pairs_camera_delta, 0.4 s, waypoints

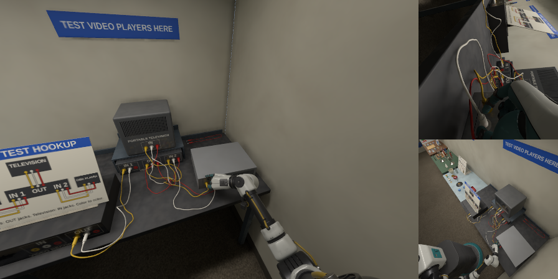R 26 249 776, -26 24 93, -97 -5 -26, 8, tips 17 31 122, 22 67 124, 5 40 64, -10 38 59, -29 93 108. Base. Head -21 32. Camera 688, 1 -83 -56

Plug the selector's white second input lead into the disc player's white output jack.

position x=+1 y=+1 z=+1 rotation rx=-0.1 ry=+0.1 rz=-0.2 grip=+2 thumb thumb_x=+1 thumb_y=-3 thumb_z=+3 index index_x=+1 index_y=-1 index_z=+0 middle middle_x=+0 middle_y=+0 middle_z=+0 ring ring_x=+0 ring_y=+0 ring_z=+1 little little_x=+1 little_y=+1 little_z=+0 | base forward=+0 left=+0 turn_left=+0.0
